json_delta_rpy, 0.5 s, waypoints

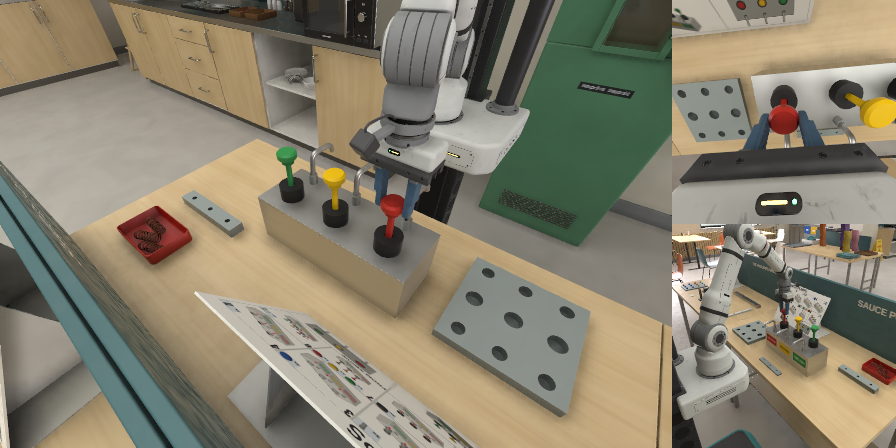R 554 155 235, -1 0 -100, 0 -100 0, 40. Base. Camera 903 322 556, -55 -46 -70, -63 78 -2

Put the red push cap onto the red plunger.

{"arm": {"position": {"x": 0.1, "y": -0.2, "z": 1.2}, "rotation": {"roll": 0.2, "pitch": -0.3, "yaw": 0.0}, "grip": 0.60}}
